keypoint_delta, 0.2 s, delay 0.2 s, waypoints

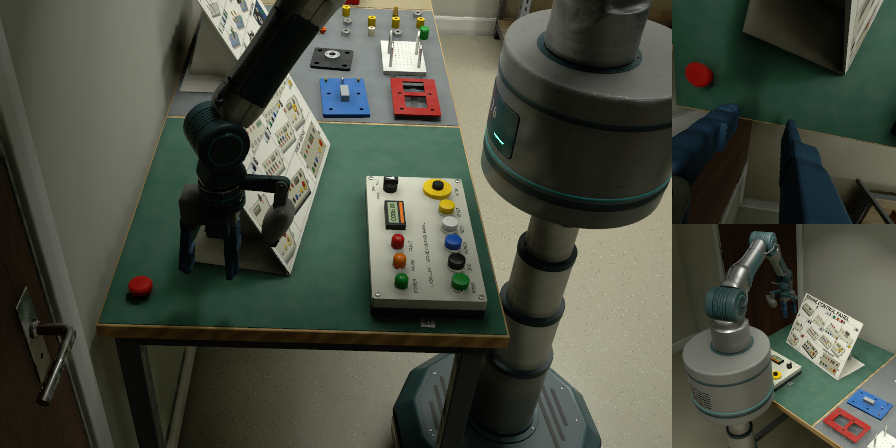R -140 811 855, 1 100 0, 100 -1 -9, 54. Base. Camera 911, 3 64 77, 100 -4 0

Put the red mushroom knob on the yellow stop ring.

R500500500501500499501500499 B565493500
